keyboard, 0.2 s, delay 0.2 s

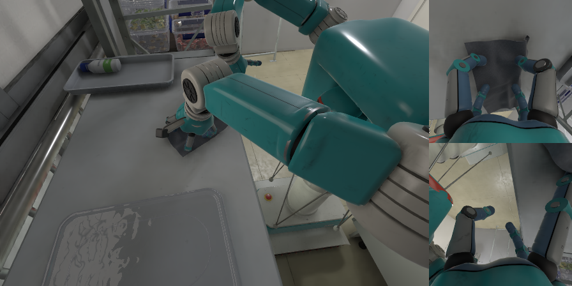R 69 378 562, 26 91 31, -61 -10 79, 31, tips 0 -22 123, 101 0 103, 0 22 123, -96 0 108. L -72 385 363, -27 90 34, -96 -29 2, 66, tips 0 40 123, 39 0 123, 0 -40 123, -40 0 123. Camera 1328, -1 77 64, 100 2 0

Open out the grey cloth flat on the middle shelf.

R> a4 r5 i1 l1 L> x1
